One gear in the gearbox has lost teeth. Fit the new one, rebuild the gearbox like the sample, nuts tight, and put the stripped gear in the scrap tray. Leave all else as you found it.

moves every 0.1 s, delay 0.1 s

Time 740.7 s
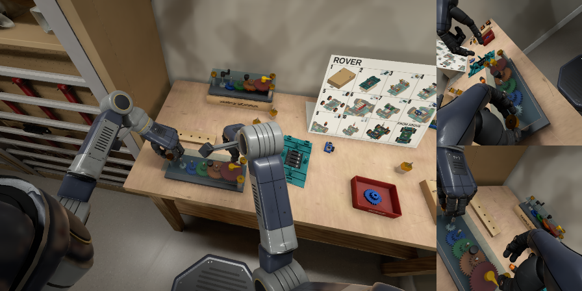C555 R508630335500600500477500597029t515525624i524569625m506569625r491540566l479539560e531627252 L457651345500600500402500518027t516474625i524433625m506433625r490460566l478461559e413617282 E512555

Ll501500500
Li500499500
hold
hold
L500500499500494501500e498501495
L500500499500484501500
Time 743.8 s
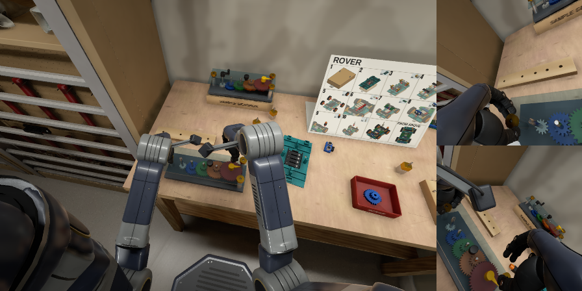C555 R508630335500600500477500597029t515525624i524569625m506569625r491540566l479539560e530627252 L456651345500600500530500405019t515470625i524436626m507436626r490460566l479461560e449632250 E512555

L501501499500506500500t502474490i498513496m499513494r500500497l500500497
L501501500500511500500t505464483i497518493m499518491l501500497
L501500500501517500500t505472488i498514495m500513495r500500497
L501500500501520500500t504475490i498511496m500510496r500500497l501499498
L501500500500517500500t503479491i498508497m499509496r500500497l500500498
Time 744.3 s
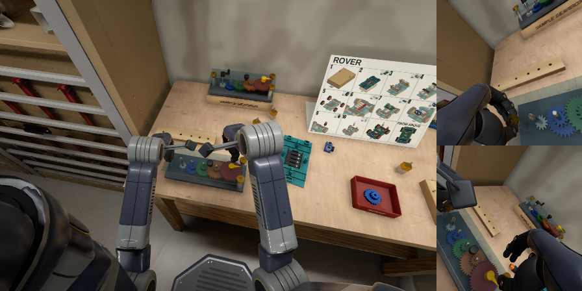C555 R508630335500600500477500597029t515525624i524569625m506569625r490540566l479539560e530627252 L456651345500600500507500400008t515465624i524441624m506442624r490460562l479461556e453632248 E512555

L502500500500512500500t502484494i498507498m499507497r500500497l500500498
Lt501488497i499504499m500505499r500500497l500500498
Lt500492498i499503500m501503500l500499498
Lt499494499i499502500m501502500r500499498l500499498
Lt499495498m501502499
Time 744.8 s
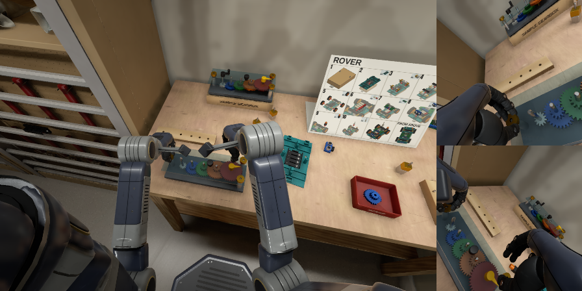C555 R508630335500600500478500597029t515525624i524569625m506569625r490540566l479539560e530627252 L456651345500600500496500400010t516466624i524440625m505441625r491460558l479460553e452632249 E512555

L502501500500502500500t499496499i500501499m501502499r499498500
L501501500500507500500r499499502l500500501
L501501499500512500500t500497500m501500500r499500503l500500502
L502501500500517500500t500496499i499501500m500502499r500500503l501501503
L502501500500519500500r500500503
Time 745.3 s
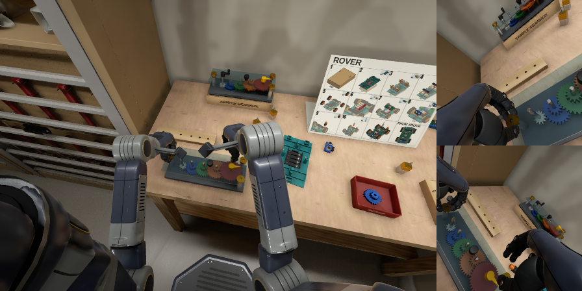C555 R508630335500600500477500597029t515525624i524569625m506569625r490540566l479539560e530627252 L456651345500600499479499402012t516468625i524440625m506440625r490459560l478460554e450632251 E512555

L501501499501517500500r500500502l501500502
L501501498500512500500t499495499m501502500l500500502
L501501499500506500500t499497500i499500500m501500500r500501501
Lt499496500i500501500m500502500
Lt499496499m500503499r500500501
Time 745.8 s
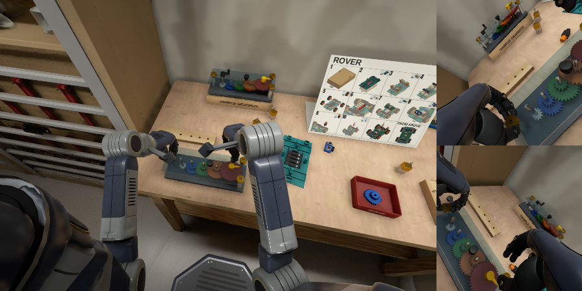C555 R508630335500600500477500597029t515525624i524569625m506569625r490540566l479539560e530627252 L456651345500600500461500408015t516468625i524439625m506438626r490460563l478460557e446632252 E512555

hold
L499501499500501500500e496500500
L499501499500505500500
L499501500500510500500
L499501500500517500500
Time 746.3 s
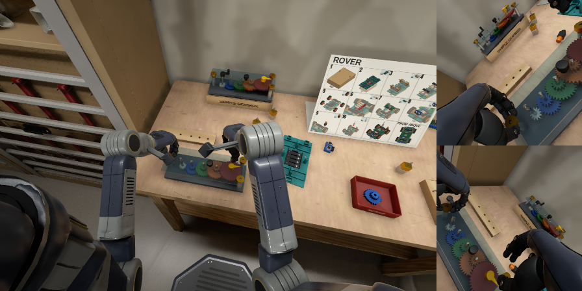C555 R508630335500600500477500597029t515525624i524569625m506569625r490540566l479539560e530627252 L456651345500600500454500411013t516468625i524440626m506439626r490459564l478460557e442632254 E512555

L499501500500520500500r500500501
L499501499500516500500l501500501
L499501499500511500500
L499501500501506500500
Lt496498499i499500499m500500499
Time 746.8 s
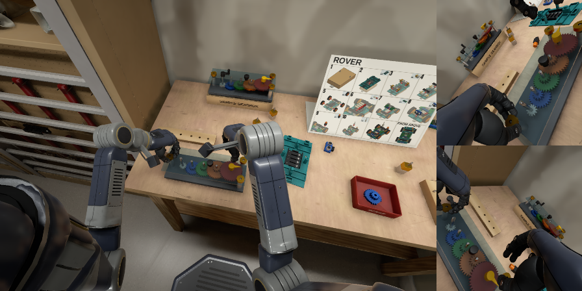C555 R508630335500600500477500597029t515525624i524569625m506569625r490540566l479539560e530627252 L457651345499600500432500426013t519467625i524440625m506440626r490459565l479460558e434631258 E512555

Lt496497500i499501500m500502500
hold
L500501500500500500500t497495499m500503499r500500499l500500499
L500501500500502500500t497497499m500501499
L500501500500506500500t498495499m500503499e490497503
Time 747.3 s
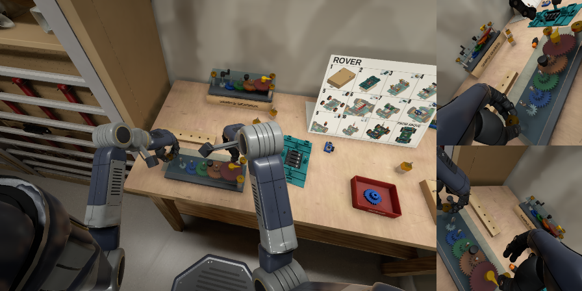C555 R508630335500600500477500597029t515525624i524569625m506569625r490540566l479539560e530627252 L456651345500600500431500427012t518467625i524440626m506440625r490459564l479460558e434631258 E512555

L499501500500510500500t497498499i500500499m501500499
L499501500500513500500t497496499i500501499m501503499
L500501500500515500500
L501501500500515499500t498498499i499500500m500501500
L502501499500512499500t500496499i499501500m500502500
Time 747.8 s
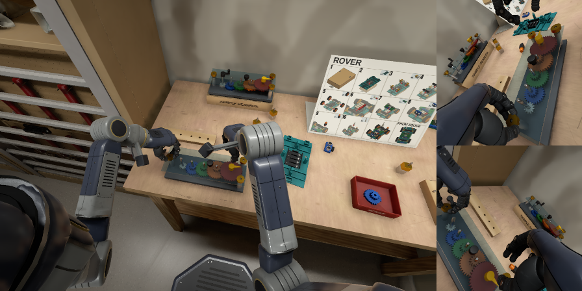C555 R508630335500600500477500597029t515525624i524569625m506569625r490540566l479539560e531627252 L456651345500600499416499446013t515468625i524440625m506441625r490459564l479460557e425628263 E512555

L502501498501509500500i499502500
L502500498500506500500
L502500499500502500500
hold
L501501498
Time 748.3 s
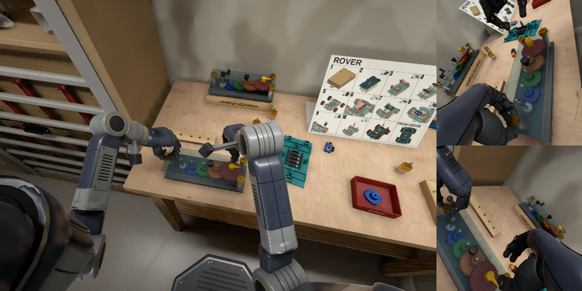C555 R508630335500600500477500597029t515525624i524569625m506569625r490540566l479539560e531627251 L457651345500600500411500454012t515468625i524440626m506441626r490459564l479460557e423627265 E512555

hold
Lt500496499
Lt500499500i500501500m500500499r500500501l500500501
Lt500501500i500499500m500498500
Lt500504500i500496500m500495500
Lt500506500i499493500m501493500
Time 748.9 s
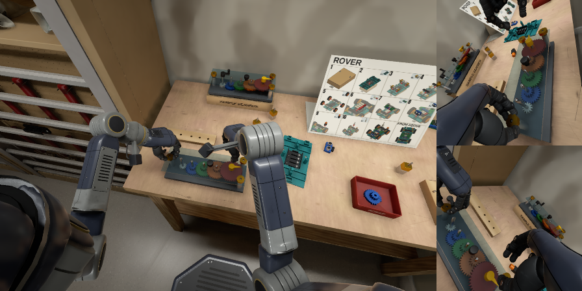C555 R508630335500600500477500597029t515525624i524569625m506569625r490540566l479539560e531627252 L456651345500600500411500454015t516469625i525439626m506439626r490460564l478460558e423627265 E512555

Lt500507500i499491500m501492500r500500501
Ll501500501
Lt500503500
Li500498500m500498500
hold
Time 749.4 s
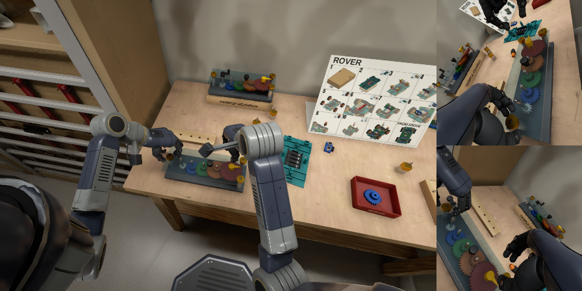C555 R508630335500600500477500597029t515525624i524569625m506569625r491540566l479539560e530627251 L457651345500600500411500454032t515476625i524429625m506430625r490460566l479460559e423627265 E512555

L500500499
L500497499
L500493499
L501487499i500501500
L501483499
L500487499
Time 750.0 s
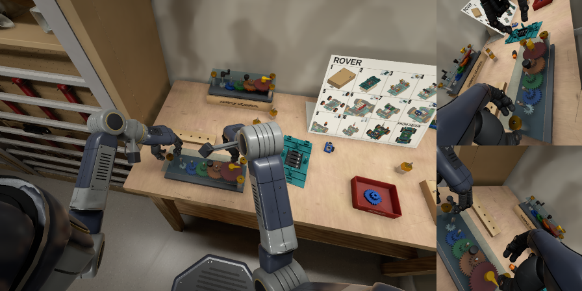C555 R508630335500600500477500597029t515525624i524569625m506569625r490540566l479539560e531627251 L456646345500600500411500454032t515477625i524430625m506430625r490460566l479460559e422626266 E512555

hold
L501499499
hold
Lt500501500i500499500m500499500
L499499501500498501500
L497499503501495501500
L494499505501491502500e499501498
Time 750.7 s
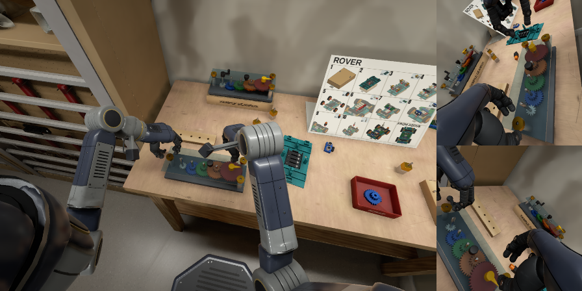C555 R508630335500600500477500597029t515525624i524569625m506569625r490540566l479539560e531627251 L456645346499600500412499452033t515477625i524429626m506429625r490460566l479460559e421626267 E512555

L492500507501488503500
L491499509502486503500
L491498509503485503500
L490498508502485504500
L490499508502485504500
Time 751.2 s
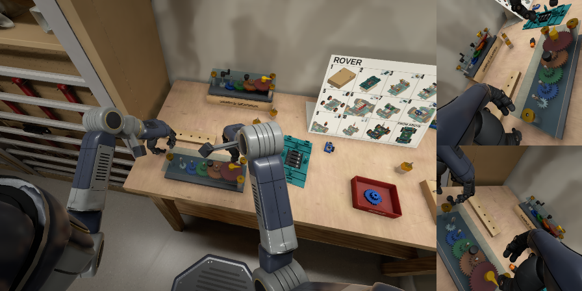C555 R508630335500600500477500597029t515525624i524569625m506569625r490540566l479539560e531627251 L450645351494600502427497431034t515477625i524429626m506429625r490460566l479460559e423626265 E512555

L491499509503485504500
L491498509502485504500
L492502508503485504500
L493507507504486506500
L496511506504487507500
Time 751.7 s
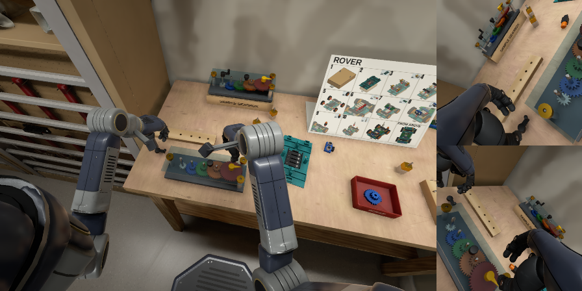C555 R508630335500600500477500597029t515525624i524569625m506569625r490540566l479539560e531627251 L445646356485599504451496413034t515477625i524429626m506429625r490460566l479460559e427628264 E512555

L497514506505487508500
L497516506506487508500
L497516506505487508500
L498515505504490507500
L498514504503494505500
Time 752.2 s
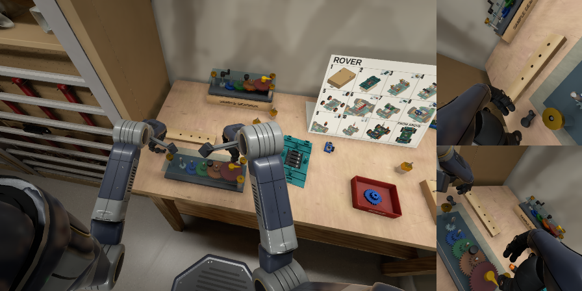C555 R508630335500600500477500597029t515525624i524569625m506569625r490540566l479539560e530627252 L441654360470595506474498403034t515477625i524429626m506429625r490460566l479460559e434631261 E512555

L498512501502497502500e503501496
L498510499501499501500
L499508499
L500506499
L500503499
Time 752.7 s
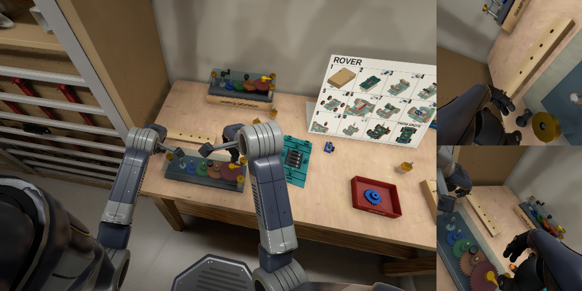C555 R508630335500600500477500597029t515525624i524569625m506569625r490540566l479539560e530627252 L440660361467594507478499402034t515477625i524429626m506429625r490460566l479460559e436631258 E512555

hold
hold
L500500499501500500500
L500502498503500500500
L500504498504501500500
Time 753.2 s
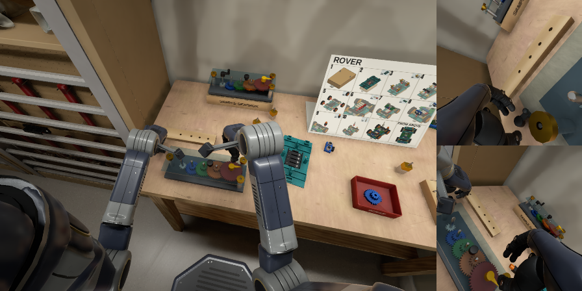C555 R508630335500600500477500597029t515525624i524569625m506569625r490540566l479539560e530627251 L440661361467594508478501402034t515477625i524429626m506429625r490460566l479460559e439631257 E512555

L500504498505501500500
L499505497505501500500
L499506498505501500500
L500505499504500500500
L500504499
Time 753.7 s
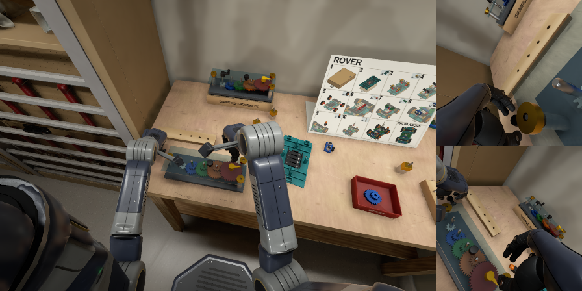C555 R508630335500600500477500597029t515525624i524569625m506569625r490540566l479539560e530627252 L439664361467593517477509403034t515477625i524429626m506429625r490460566l479460559e449632251 E512555

L500504500
L500503500
L500502499
L500501499
hold
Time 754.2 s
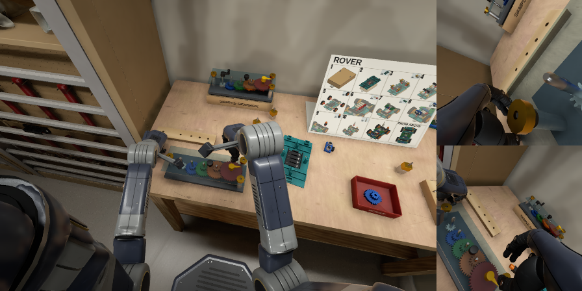C555 R508630335500600500477500597029t515525624i524569625m506569625r490540566l479539560e530627252 L439666361467593517477510403034t515477625i524429626m506429625r490460566l479460559e449632250 E512555

hold
Lt500495500i500505500m500504500
L501500498t500489500i500511500m500512500
Lt500493498i500503499m500503499
Lt500497500i500503500m500502500
Lt500499500i500502500m500501500
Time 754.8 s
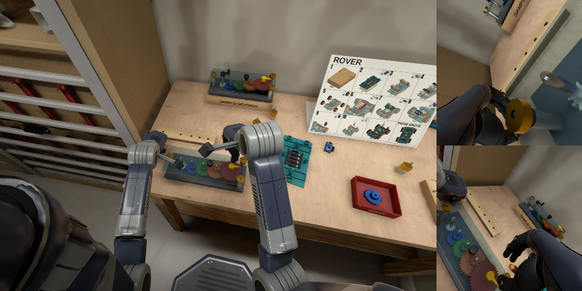C555 R508630335500600500477500597029t515525624i524569625m506569625r490540566l479539560e530627252 L439666361467593517477510403018t515469624i524436625m506435625r490460566l479460559e449632250 E512555

Lt500491498i499507499m500507499r500500499l500500499
Lt500498500i500503500m500503500r500500501l500501500
Lt500497499i500502499m500501499
Lt501489497i499506498m499505498r500500498l500500498
Lt502481493i498509497m499508496
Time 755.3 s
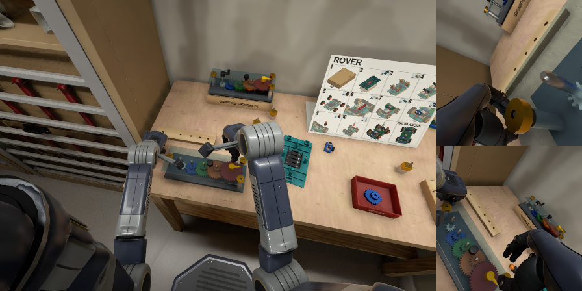C555 R508630335500600500477500597029t515525624i524569625m506569625r490540566l479539560e530627252 L439666361467593517477510403015t515468624i524439625m507438625r490460566l479461559e449632250 E512555

Lt502480493i498509497m499509496r500500497l501500497
Li499510497r500500497l501499498
Lr500500497l501499498
Lt501489497i499507498m500506498r500500497l500500498
Li499506498r500500497l500500498
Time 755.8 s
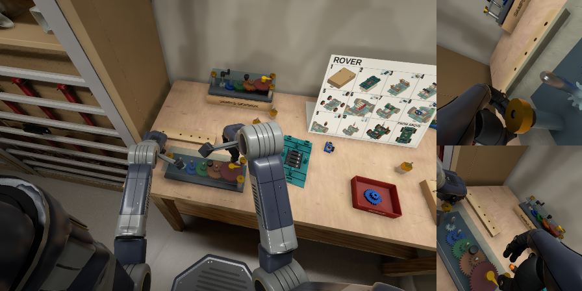C555 R508630335500600500477500597029t515525624i524569625m506569625r490540566l479539560e530627252 L439666361467593517477510403011t515466623i524440625m506438624r490460561l480460555e449632250 E512555

Lt502488496l500500498
Lr500499497l500500498
hold
L500498498l500499499
L500497498
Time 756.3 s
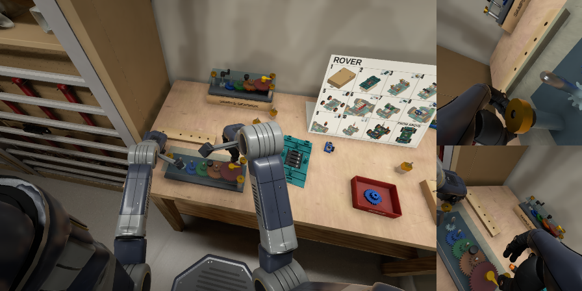C555 R508630335500600500477500597029t515525624i524569625m506569625r490540566l479539560e530627252 L439666361467593517477510403012t515466624i524440625m506438625r490459557l479460552e450632250 E512555

L500495499t501488496r499499499l500499499
L501494499
L501494499
L500493499499500499500r500499499l500499499
L499489499498500496500
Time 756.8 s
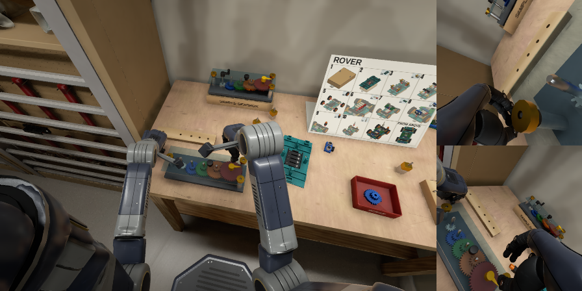C555 R508630335500600500477500597029t515525624i524569625m506569625r490540566l479539560e530627252 L439664361467593517477510403011t515466624i524440625m506438625r490458557l478459551e448632251 E512555

L499485499497500494500
L498485499496500493500
L499486499496500493500
L500488499497500495500
L501491499497500496500
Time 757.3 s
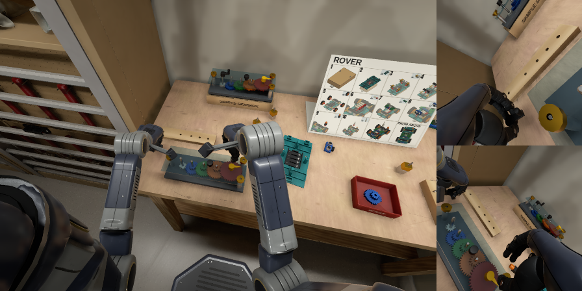C555 R508630335500600500477500597029t515525624i524569625m506569625r490540566l479539560e530627251 L439657361478597511478506403011t515466624i524440625m506438625r490457556l478458551e438631256 E512555

L501494499
hold
hold
hold
L501494498500500499500e493498502
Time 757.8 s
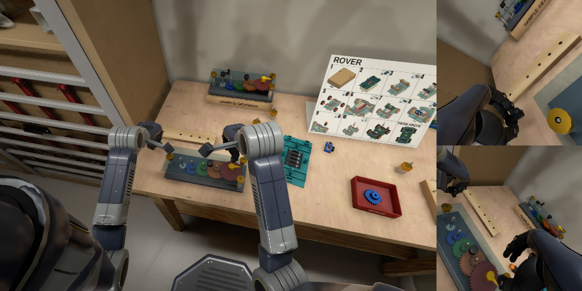C555 R508630335500600500477500597029t515525624i524569625m506569625r490540566l479539560e530627251 L439655361481598509478505403011t515466624i524440625m506438625r490457556l478458551e436631258 E512555

L501489497499500497500
L501484497498500496500
L503480497498500495500
L506479495497500494500
L509481493497500494500
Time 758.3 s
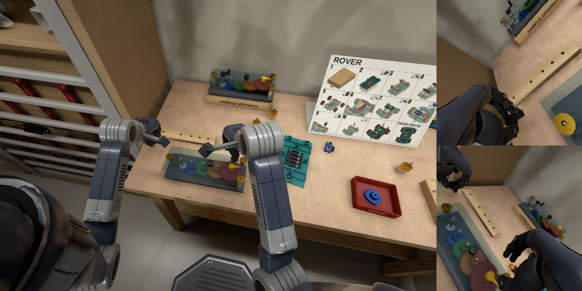C555 R508630335500600500477500597029t515525624i524569625m506569625r490540566l479539560e531627251 L441647359489599505478503402011t515466624i524440625m506438625r490457556l478458551e430629262 E512555

L515487488497500494500
L522493484497500494500
L524495483497500495500
L524496483497500495500
L523496482497500494500t501487496i498507498m500507497r500499500
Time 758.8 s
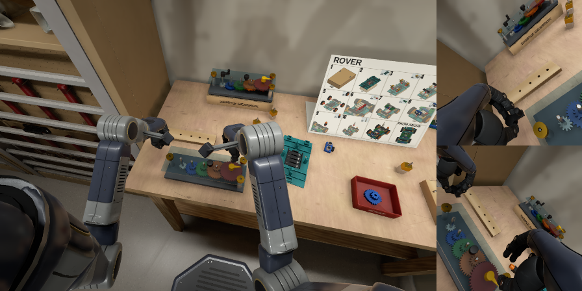C555 R508630335500600500477500597029t515525624i524569625m506569625r490540566l479539560e530627251 L452642351500600500479500402011t515466624i524440625m506438625r490457556l478458551e433630261 E512555

L523497482497500494500
L523497483497500495500
L522498485497500496500t501486495
L517502489
L511504494500500499500
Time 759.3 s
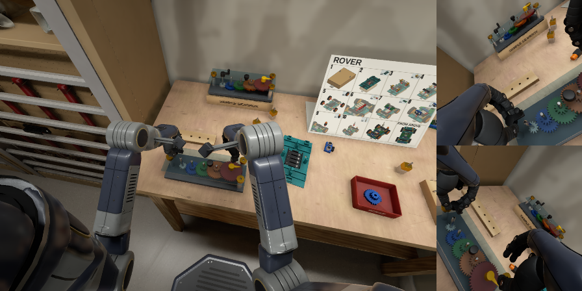C555 R508630335500600500477500597029t515525624i524569625m506569625r490540566l479539560e530627252 L464642343508600495479497402011t515466623i523440625m506438625r490457556l478458550e440632257 E512555

L508505496
L505506498
L502506498
L500504498
L500503499
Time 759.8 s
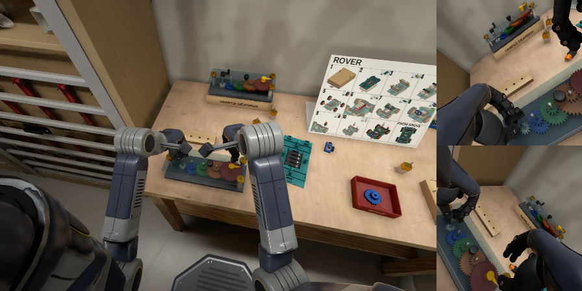C555 R508630335500600500477500597029t515525624i524569625m506569625r490540566l479539560e530627251 L466645342509600495479497402011t515465623i523440625m506438625r490457556l478458550e444632253 E512555

L500502499
Lt500487496
hold
hold
hold
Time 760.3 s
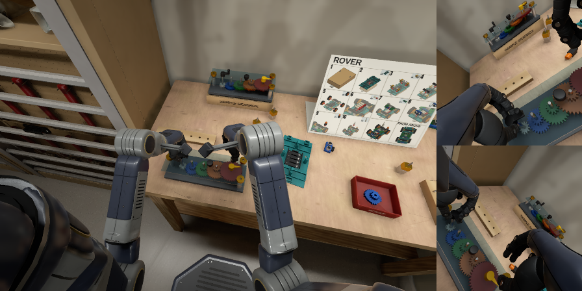C555 R508630335500600500477500597029t515525624i524569625m506569625r490540566l479539560e530627252 L466646342509600495479497402011t515466624i523441625m506438625r490457556l478458550e445632253 E512555

L500501499
hold
L501502499
L501502498
L501502498
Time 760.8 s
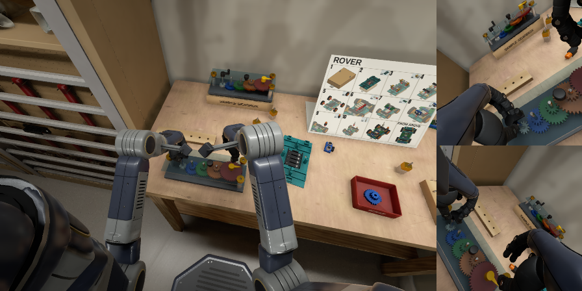C555 R508630335500600500477500597029t515525624i524569625m506569625r490540566l479539560e530627251 L466647342509600495479497402011t514466624i523441625m506438625r490457556l478458550e446632252 E512555

L500501499
L500501499
L500501499
L500501499
hold
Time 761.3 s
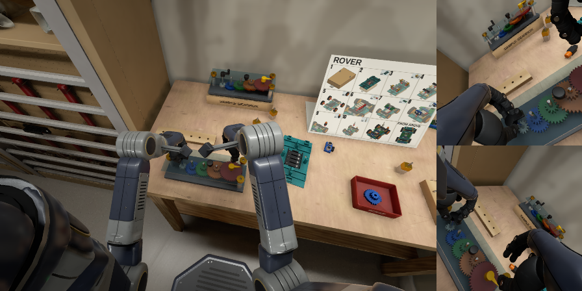C555 R508630335500600500477500597029t515525624i524569625m506569625r490540566l479539560e530627252 L466648342509600495479497402011t514466624i523441625m506438625r490457556l478458550e447632251 E512555

hold
hold
L501500499
L501501499t501489497
hold
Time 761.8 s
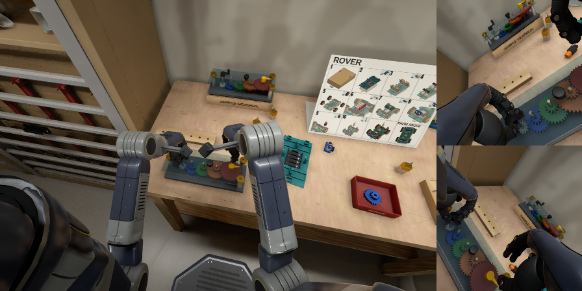C555 R508630335500600500477500597029t515525624i524569625m506569625r490540566l479539560e530627252 L466648342509600495479497402011t514466624i523441625m506439625r490457556l478458550e448632251 E512555

L500501499
L500502499
hold
L500500499
hold
